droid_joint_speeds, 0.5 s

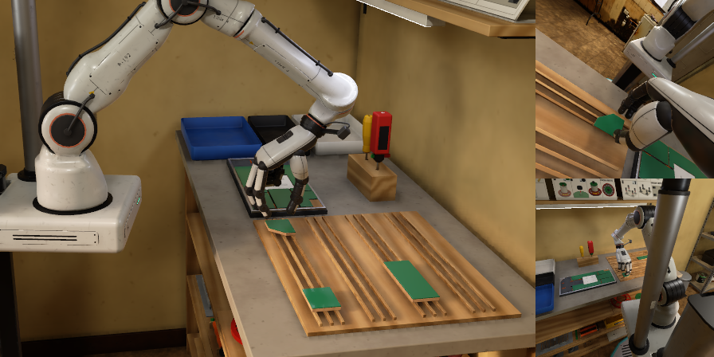R joints -12 37 90 -34 109 146, 516 77 64, 0 0 -100, -98 -19 0, 38, tips 21 37 176, 34 96 178, 9 96 178, -14 57 94, -30 55 85. Torso joints 554. Base. Camera 444 -1566 726, 3 94 -34, 100 -2 3

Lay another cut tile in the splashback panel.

[0.00, 0.06, 0.01, 0.05, -0.10, 0.05, 0.68, 0.000, -0.006, 0.000, 0.000, 0.006, 0.000, 0.000, 0.007, 0.001, 0.000, 0.000, 0.000, 0.000, 0.000, 0.000, 0.000, 0.000, 0.000, 0.000]
